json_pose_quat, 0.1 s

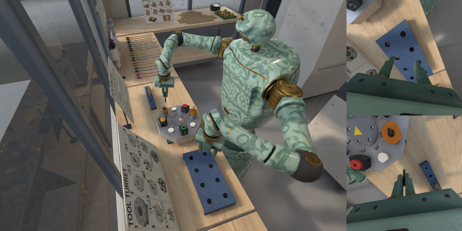R 506 -167 954, 2 0 -100, 94 -35 2, 7. L 431 286 959, 1 0 -100, -71 70 0, 52. Base. Camera 674 628 1621, -18 -66 -73, -96 29 -3
{"right": {"position": [0.506, -0.167, 0.954], "rotation": [0.007, 0.821, 0.570, 0.007], "gripper": 0.007}, "left": {"position": [0.431, 0.286, 0.959], "rotation": [0.002, -0.385, 0.923, -0.002], "gripper": 0.052}, "base": [0.000, 0.000, 0.000]}

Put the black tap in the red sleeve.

{"right": {"position": [0.464, -0.128, 0.975], "rotation": [0.004, 0.821, 0.571, 0.004], "gripper": 0.000}}
